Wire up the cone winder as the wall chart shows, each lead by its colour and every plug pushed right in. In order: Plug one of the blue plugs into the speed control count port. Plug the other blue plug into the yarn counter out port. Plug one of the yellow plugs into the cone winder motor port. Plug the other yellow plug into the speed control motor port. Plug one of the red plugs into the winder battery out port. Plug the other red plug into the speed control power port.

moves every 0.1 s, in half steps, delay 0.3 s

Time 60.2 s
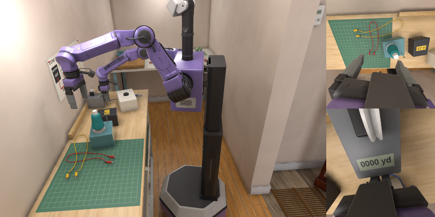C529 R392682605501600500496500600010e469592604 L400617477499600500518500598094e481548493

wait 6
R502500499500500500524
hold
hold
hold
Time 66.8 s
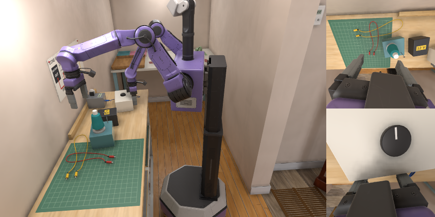C529 R443683596501600500481500598076e490558596 L400617477499600500518500598094e481548493

R475500504500508500500
hold
hold
hold
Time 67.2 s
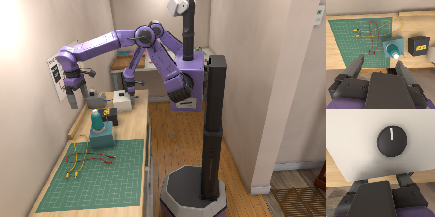C529 R440683596501600500485500599076e489559597 L400616477499600500518500598094e481548493

R491502502
hold
hold
hold
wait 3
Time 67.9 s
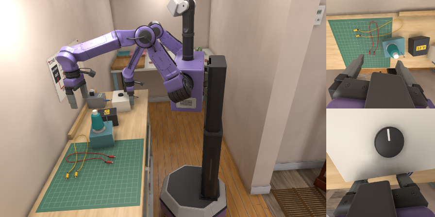C529 R439682597501600500486500599076e489560597 L400617477499600500518500598094e481548493

hold
R501502494500502500495
R512502486500502500483
R524502469e511490491
R534502456500500500481e514488492
R536500442e513488490
R532498433500500500481e512492486
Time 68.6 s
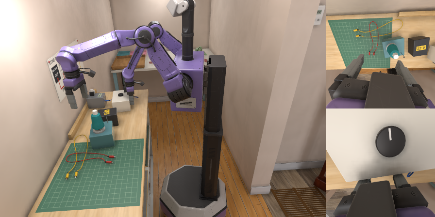C529 R439683596500600500487500599059e489559597 L400617477499600500518500598094e481548493

R524500426e507496482
R518500425e503500485
R512500443e498502504
Re492502529
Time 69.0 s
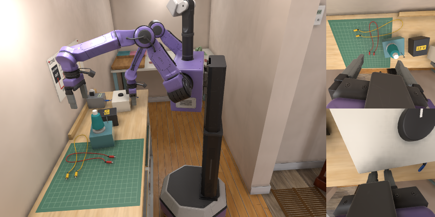C529 R444683587500600500487500599021e491558595 L400617477499600500518500598094e481548493

Re486504551
Re483506561
R499500496497500500479e484510558
R498500481e487510533
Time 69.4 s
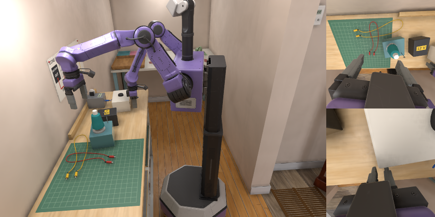C529 R446683579501600501487500599021e491558594 L400617477499600500518500598094e481548493

R493500465500500500500e489510506
R483498455
R469498453
R454500457
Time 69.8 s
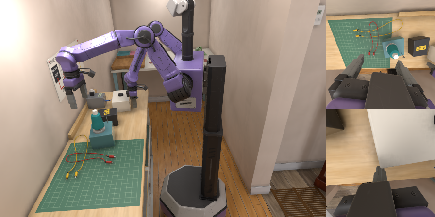C529 R446683578501600499487501599000e489559602 L400617477499600500518500598094e481548493

R443500465
R436500476
R433500486
R431500495
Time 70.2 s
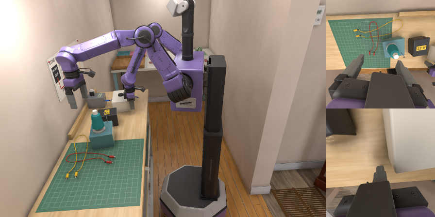C529 R442683571501600500487500599000e487561600 L400617477499600500518500598094e481548493

R431500502
R436500509
R447500510
R465500510
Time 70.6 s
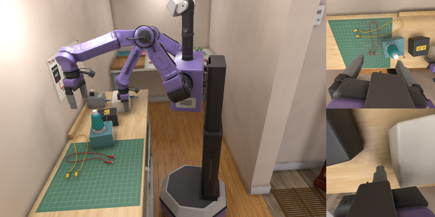C529 R432683568501600500487500599000e482566599 L400617477499600500518500598094e481548493

hold
hold
hold
hold
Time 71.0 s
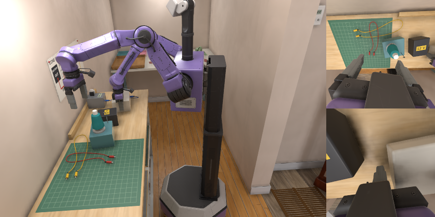C529 R424683570501600500487500599000e479571600 L400617477499600500518500598094e481548493

R500500503
R499500506
R499500508
R497500512
R498500514
R498500517
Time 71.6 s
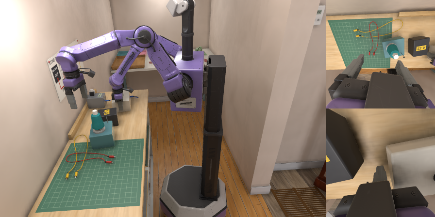C529 R423683570501600500487500599000e479571600 L400617477499600500518500598094e481548493

R498500517
R498500517
R497500515
R496500518
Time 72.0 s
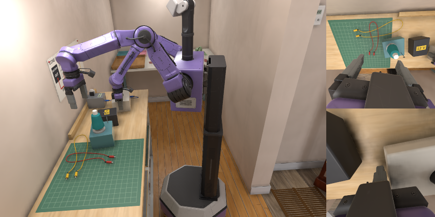C529 R423683572501600500487500599000e479571601 L400617477499600500518500598094e481548493

R497500522
R497500525
R497500522
R499500518
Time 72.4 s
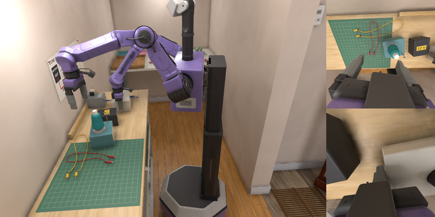C529 R423683573501600500487500599000e479571602 L400617476499600500518500598094e481548493

hold
hold
hold
hold
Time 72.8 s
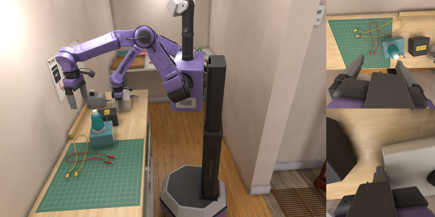C529 R422683576501600500487500599000e479571604 L400617477499600500518500598094e481548493

hold
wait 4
R500492500 L498500497500492500500
R501484489 L495500486500482500493
R500470480497502500500 L491502475500470500500
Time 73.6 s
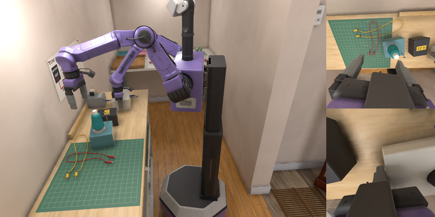C529 R422683576501600500487500599000e479571604 L400617477499600500518500598094e481548493

R500456470493502500500 L489506466500460500494
R494444466490502500500 L487512457500454500500
R490436467489504499500 L486516455500450500495
R485430471486506498500 L486520455500450500500
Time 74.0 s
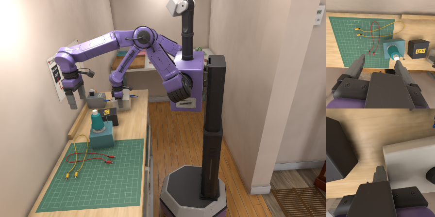C529 R422680575501600499487501599000e479570603 L399617475499600500509500600083e480549493

R485432474486506498500 L484522457500450500496
R482442473483506498500 L486526458498450501500
R481456469483504498500 L487530457500450500496
R480472465482504499500 L488534459500450500500
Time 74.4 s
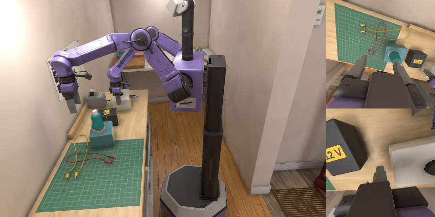C529 R421671570501600494490506599000e482567605 L397619468499600500483500599074e476551491

R481482462480504500500 L488538459500448500495
R480490457479506499500 L490542460498450501500
R480492455477506500500 L491546462498448501496
R481496452477506500500 L492548463498450501500
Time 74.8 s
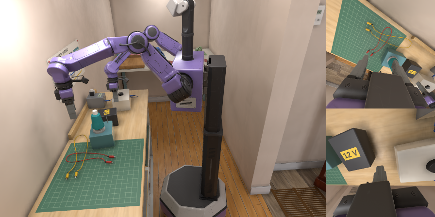C529 R418664565502599485492515599000e482566608 L395624462499600500458500591065e473553490

R479494450476506501500 L492550463500450500495e470528498
R480496447476504501500 L492554463500450500500
R477494444476504501500 L492556463500450500496
R478496441477504500500 L493558465500448500500
